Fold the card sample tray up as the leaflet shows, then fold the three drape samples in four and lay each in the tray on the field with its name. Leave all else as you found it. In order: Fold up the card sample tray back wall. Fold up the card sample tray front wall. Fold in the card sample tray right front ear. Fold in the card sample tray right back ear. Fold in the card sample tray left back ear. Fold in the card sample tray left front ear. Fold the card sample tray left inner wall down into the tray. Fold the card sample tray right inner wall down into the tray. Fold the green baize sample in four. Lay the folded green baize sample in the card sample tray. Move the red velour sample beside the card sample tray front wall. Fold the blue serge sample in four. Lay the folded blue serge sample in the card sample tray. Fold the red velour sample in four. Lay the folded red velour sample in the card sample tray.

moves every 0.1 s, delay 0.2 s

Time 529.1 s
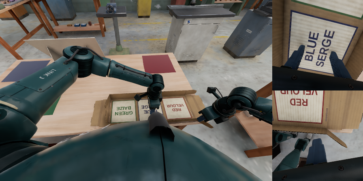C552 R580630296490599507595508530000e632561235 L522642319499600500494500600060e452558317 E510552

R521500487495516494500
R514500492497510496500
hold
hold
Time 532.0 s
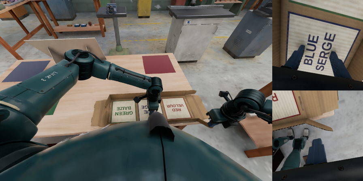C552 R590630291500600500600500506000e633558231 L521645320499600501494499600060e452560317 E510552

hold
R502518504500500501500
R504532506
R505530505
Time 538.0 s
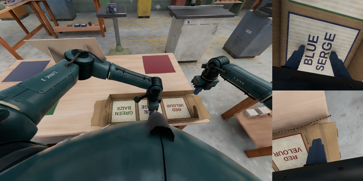C552 R590632342499600500600501506000e614569269 L521644320499600501494499600060e452560317 E510552

R501513531
R501523513
R502523501
R503515498
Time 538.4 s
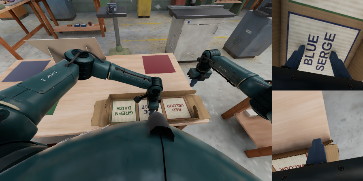C552 R591635357499600500600501506000e599567283 L522644320499600501494499600060e452560317 E510552

R505507493
R508504487
R508502483
R506501482
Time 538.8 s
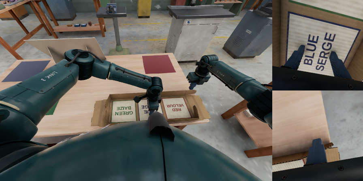C552 R592640355500600500600500506000e599570282 L521644320499600501494499600060e452560317 E510552

R502501481
R499502481
R495503482
R492503482
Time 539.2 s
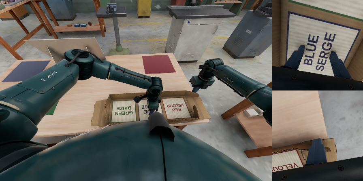C552 R594640347500600501600500506000e607571275 L521644320499600501494499600060e452560317 E510552

R489503484
R487502487
R485503489
R484503491
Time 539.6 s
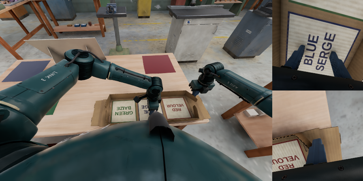C552 R590640340500600501600500506000e612572269 L521644320499600501494499600060e452560317 E510552

R482502494
R481501498
R479501502
R479501505
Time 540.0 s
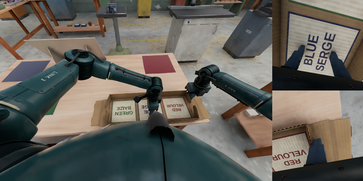C552 R583641336500600501600500506000e613573268 L521644320499600501494499600060e452560317 E510552

R480500508
R483501511
R485501514
R488501515
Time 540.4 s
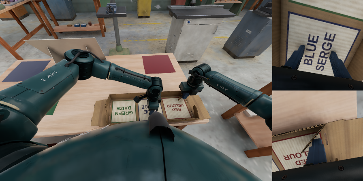C552 R575641338500600500600500506000e609574271 L521644320499600501494499600060e452560317 E510552

R493500511
hold
hold
R502501500
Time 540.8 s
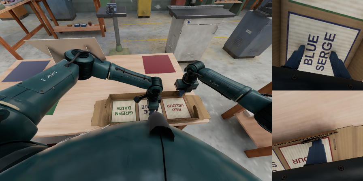C552 R570640342500600500600500506000e604574276 L521644320499600501494499600060e452560317 E510552

R508501493
R515501486
R522502485
R525502490
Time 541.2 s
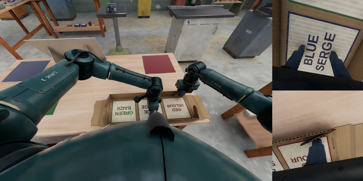C552 R572640340500600500600500506000e605574275 L521644320499600501494499600060e452560317 E510552

R527502496
R526501501
R521494504
R514486505
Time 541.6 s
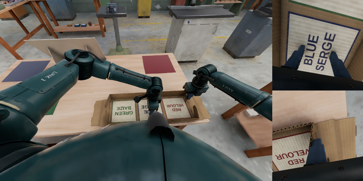C552 R583640337500600501600500506000e612573269 L521644320499600501494499600060e452560317 E510552

R508480504
R503480502
R501488501
R501496501
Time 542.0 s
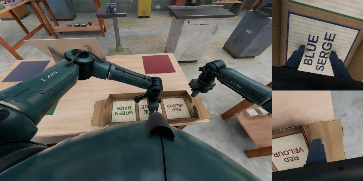C552 R588634338499600501600501506000e614570268 L521644320499600501494499600060e452560317 E510552

hold
hold
R500502501
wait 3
R513504495499499506500
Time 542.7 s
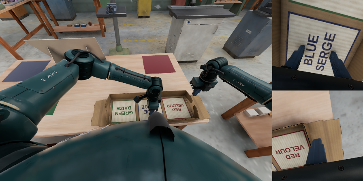C552 R588632338500600500600500506000e615569268 L521644320499600501494499600060e452560317 E510552

R525506488499499512500
R533508484499500515500
R532508484499500515500
R532507485499500515500
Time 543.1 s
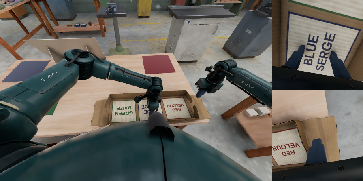C552 R594633334489599499599511507000e618569264 L521644320499600501494499600060e452560317 E510552

R530506486499499514500
R521509492499499514500
R511512498499500514500
R506514501498500514500
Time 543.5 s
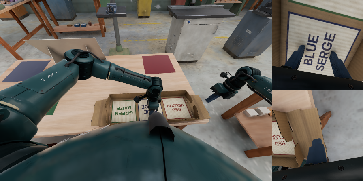C552 R606636328469595498595531507000e623569255 L521644320499600501494499600060e452560317 E510552

R507514501498500513500
R507514502498500513500
R507515501499500512500
R503520501500500508500
